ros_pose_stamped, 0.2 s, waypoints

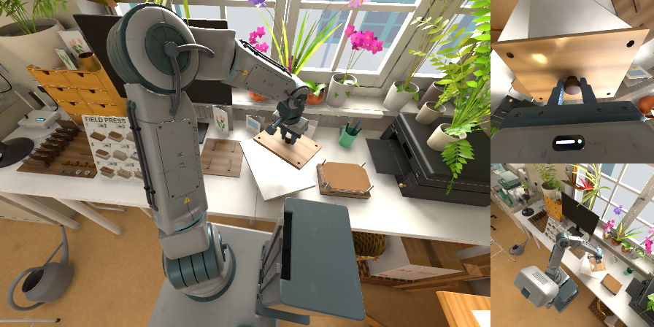R -137 -446 269, -13 -21 -97, 84 -54 1, 31. Base. Head -80 53. Camera -64 76 774, 10 -60 -80, -99 -17 0
pose: {position: {x: -0.1374, y: -0.4457, z: 0.2685}, orientation: {x: 0.872, y: 0.474, z: -0.107, w: 0.062}}
gripper: {position: 0.0311}
base: {forward: 0.0000, left: 0.0000, turn_left: 0.000}
head: {pan: -1.400, tilt: 0.919}

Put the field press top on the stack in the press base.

pose: {position: {x: -0.2011, y: -0.4544, z: 0.2523}, orientation: {x: 0.843, y: 0.522, z: -0.109, w: 0.071}}
gripper: {position: 0.0000}
